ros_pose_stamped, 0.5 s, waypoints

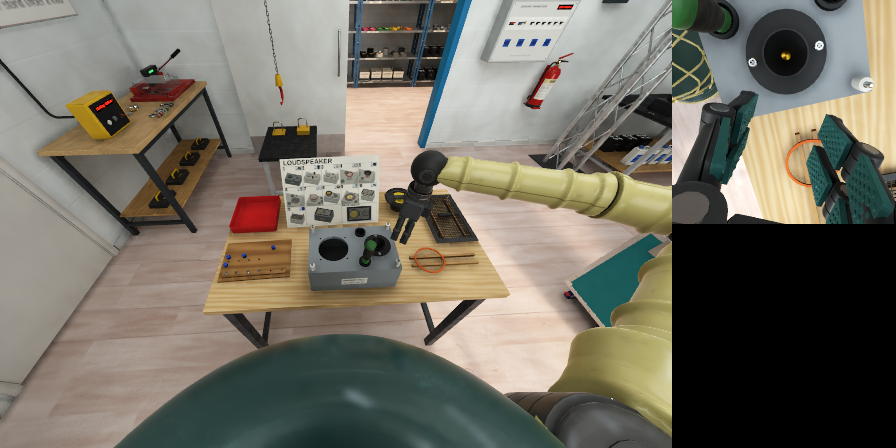R 574 -260 227, -2 7 -100, 85 -52 -5, 56. Base. Head -5 48. Camera 129 -8 777, 67 -6 -74, -9 -100 0
pose: {position: {x: 0.5739, y: -0.2601, z: 0.2272}, orientation: {x: -0.873, y: -0.487, z: -0.011, w: 0.037}}
gripper: {position: 0.0556}
base: {forward: 0.0000, left: 0.0000, turn_left: 0.000}
head: {pan: -0.087, tilt: 0.838}

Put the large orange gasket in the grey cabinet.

pose: {position: {x: 0.6305, y: -0.3920, z: 0.0842}, orientation: {x: -0.744, y: -0.668, z: 0.000, w: 0.006}}
head: {pan: -0.086, tilt: 0.838}
